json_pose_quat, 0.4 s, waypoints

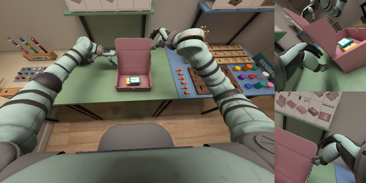R 551 -98 245, 34 51 -79, 93 -6 36, 47, tips 13 10 104, 18 70 105, 3 70 105. L 575 97 86, -15 -44 -89, -12 90 -42, 34, tips 13 -16 105, 17 -63 105, 3 -62 105. Base. Camera 129 -3 545, 45 -2 -89, -4 -100 1
{"right": {"position": [0.551, -0.098, 0.245], "rotation": [0.056, -0.655, -0.683, -0.318], "gripper": 0.047, "thumb": [0.013, 0.010, 0.104], "index": [0.018, 0.070, 0.105], "middle": [0.003, 0.070, 0.105]}, "left": {"position": [0.575, 0.097, 0.086], "rotation": [0.086, 0.043, -0.971, 0.221], "gripper": 0.034, "thumb": [0.013, -0.016, 0.105], "index": [0.017, -0.063, 0.105], "middle": [0.003, -0.062, 0.105]}, "base": [0.000, 0.000, 0.000]}

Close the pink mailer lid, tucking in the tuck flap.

{"right": {"position": [0.555, -0.014, 0.248], "rotation": [-0.070, -0.664, -0.689, -0.280], "gripper": 0.052, "thumb": [0.013, 0.007, 0.104], "index": [0.018, 0.071, 0.105], "middle": [0.003, 0.072, 0.105]}, "left": {"position": [0.564, 0.063, 0.055], "rotation": [0.108, 0.001, -0.971, 0.215]}}
